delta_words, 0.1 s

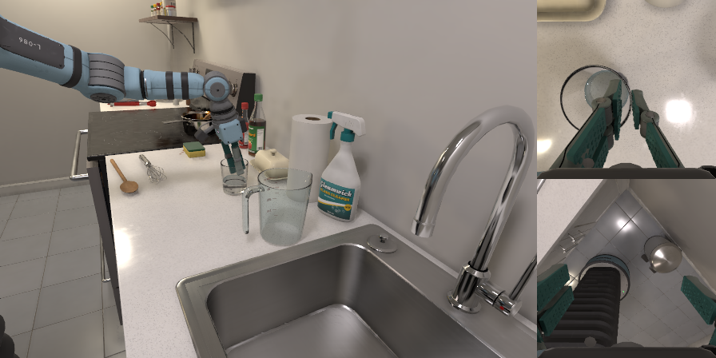R -129 204 -108, 0 100 0, -30 0 -95, 120. L -70 330 798, 22 96 16, 43 5 -90, 11. Camera 420, 2 41 91, 100 -5 0

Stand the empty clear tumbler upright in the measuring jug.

R right 0 L right 0 close 11
